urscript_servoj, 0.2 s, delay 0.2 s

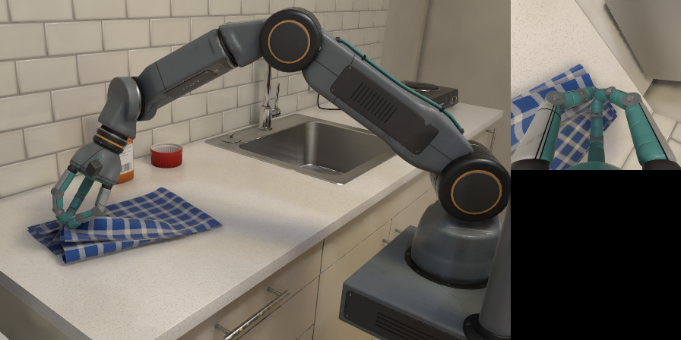R joints -29 51 70 25 49 -27, 627 433 980, 12 54 -84, 94 22 27, 1, tips 0 -11 145, 5 3 143, -5 5 143. Torso joints 536. Camera -139 882 1412, 56 -74 -36, -78 -62 5
servoj([-0.5055, 0.8852, 1.2260, 0.4388, 0.8588, -0.4644])
rq_move(254)
set_thumb([0.000, -0.011, 0.145])
set_index([0.005, 0.003, 0.143])
set_middle([-0.005, 0.005, 0.143])
set_torso([0.536])

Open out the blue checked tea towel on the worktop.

servoj([-0.5405, 0.9053, 1.3018, 0.5232, 0.7469, -0.4855])
rq_move(255)
set_thumb([0.000, -0.003, 0.141])
set_index([-0.003, -0.002, 0.139])
set_middle([0.002, -0.001, 0.139])
